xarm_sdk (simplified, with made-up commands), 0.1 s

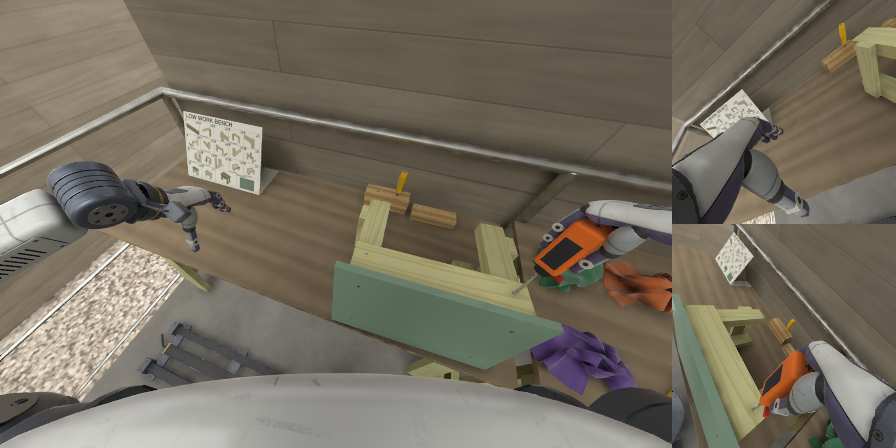R 328 -393 426, -4 16 -99, 96 27 1, 37, tips 10 17 127, 22 68 128, -2 70 134, -10 43 56, -22 41 51. L 442 294 348, 0 0 -100, -97 26 0, 96, tips 15 13 123, 21 -106 124, 4 -106 126, -12 -107 121, -28 -105 102. Base. Head 0 52. Camera 122 4 764, 62 0 -79, 0 -100 0
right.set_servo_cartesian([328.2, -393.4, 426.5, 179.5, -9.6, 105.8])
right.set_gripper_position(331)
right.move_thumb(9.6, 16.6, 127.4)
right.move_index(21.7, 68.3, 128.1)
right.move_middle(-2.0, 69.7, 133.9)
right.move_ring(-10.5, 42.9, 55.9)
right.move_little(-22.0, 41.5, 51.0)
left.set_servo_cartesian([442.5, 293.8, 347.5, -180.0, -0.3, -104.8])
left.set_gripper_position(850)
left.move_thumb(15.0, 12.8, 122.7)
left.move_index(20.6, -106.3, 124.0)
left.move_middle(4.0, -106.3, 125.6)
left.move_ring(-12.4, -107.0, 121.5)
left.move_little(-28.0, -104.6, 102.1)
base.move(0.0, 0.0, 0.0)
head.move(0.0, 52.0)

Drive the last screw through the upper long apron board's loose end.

right.set_servo_cartesian([327.0, -396.5, 406.7, 180.2, -10.0, 104.7])
right.set_gripper_position(195)
right.move_thumb(14.2, 35.7, 126.0)
right.move_index(21.1, 61.8, 127.0)
right.move_middle(0.2, 56.4, 130.7)
right.move_ring(-10.6, 43.1, 55.7)
right.move_little(-21.5, 41.2, 51.4)
left.set_servo_cartesian([444.4, 290.8, 347.6, -180.1, -0.1, -104.8])
left.move_index(20.5, -106.3, 124.1)
left.move_little(-28.0, -104.7, 102.2)
base.move(0.1, 0.1, 0.0)
head.move(-0.2, 52.0)
